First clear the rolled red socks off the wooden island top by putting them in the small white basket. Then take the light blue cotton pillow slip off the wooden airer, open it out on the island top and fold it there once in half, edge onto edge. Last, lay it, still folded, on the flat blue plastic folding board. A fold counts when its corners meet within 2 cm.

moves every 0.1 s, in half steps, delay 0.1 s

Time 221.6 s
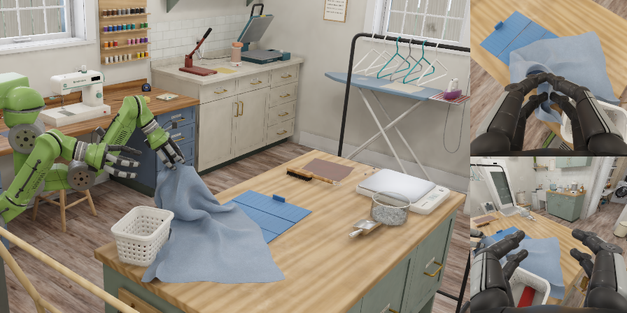C521 R430659640597524510510500401074t518455647i518545646m482545646r482455646e320702623 L458685705560580497495500400000t518502647i518492649m482493647r482509647e373694696

L516490454499508498500
L508494471
L502496485499502498500
hold
hold
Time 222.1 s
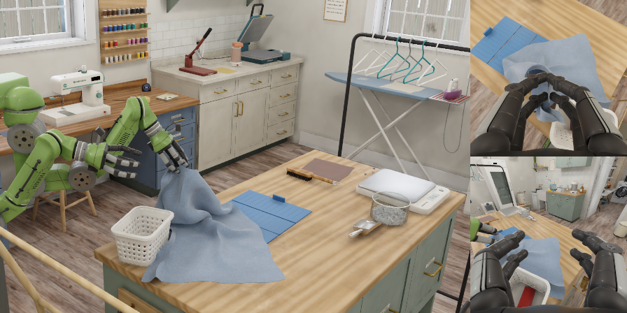C521 R430659640597524510510500401074t518455647i518545646m482545646r482455646e320702623 L461684698561579494491500400000t518502647i518492649m482493647r482509647e374693694

hold
hold
hold
hold
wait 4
R504502493503506497500t500504500i500495500m500495500r500505500
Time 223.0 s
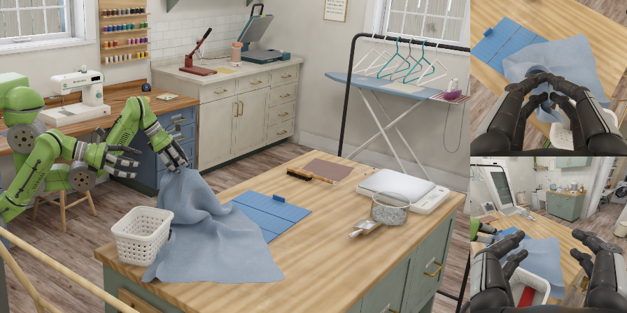C521 R430659640597524510510500401074t518455647i518545646m482545646r482455646e320702623 L461684698561579494491500400000t518502647i518492649m482493647r482509647e374693694

R514506485504512493500t500510500i500490500m500490500r500511500
R527510478504518486500t500512500i500488500m500488500r500512500
R536514473507524481500t500507500i500493500m500493500r500507500
R541520476507524475500t500509498i500486498m500486498r500513498
R540522486506520471500t500502500i500498500m500498500r500502500
